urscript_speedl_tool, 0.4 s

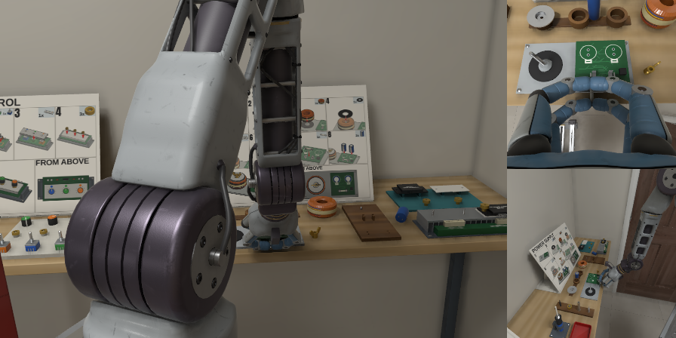R 24 456 897, -4 75 66, 100 0 6, 0, tips 19 -6 129, 18 4 129, -18 9 131, -18 -8 131. Base. Camera 476, -1 32 95, 100 2 0

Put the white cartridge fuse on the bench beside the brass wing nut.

speedl(in_tool([0.018, 0.001, 0.016, 0.00, 0.00, 0.00]), a=5)
rq_move(255)
set_thumb([0.000, 0.000, 0.000])
set_index([0.000, 0.000, 0.000])
set_middle([0.000, 0.000, 0.000])
set_ring([0.000, 0.000, 0.000])
set_base([0.000, 0.000, 0.000])
